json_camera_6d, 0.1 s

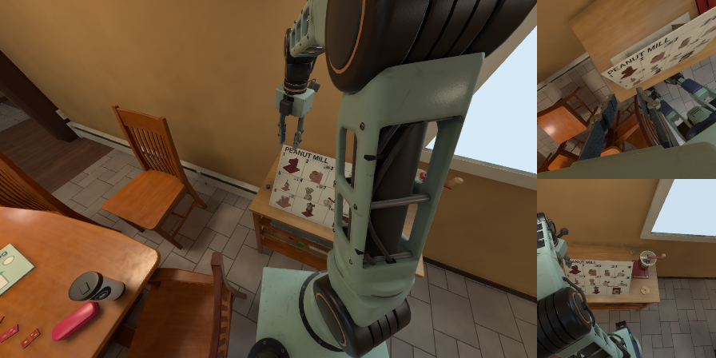R 73 -136 637, 0 62 79, 79 48 -37, 45. Base. Head 5 52. Camera 764, 0 -62 -79
{"arm": {"position": [0.073, -0.136, 0.637], "rotation": [0.607, -0.626, 0.490, 0.795, 0.478, -0.375], "gripper": 0.045}, "base": [0.000, 0.000, 0.000], "head": [0.088, 0.907]}

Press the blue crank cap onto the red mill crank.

{"arm": {"position": [0.029, -0.141, 0.647], "rotation": [0.513, -0.676, 0.529, 0.858, 0.404, -0.317], "gripper": 0.045}, "base": [0.000, 0.000, 0.000], "head": [0.089, 0.907]}
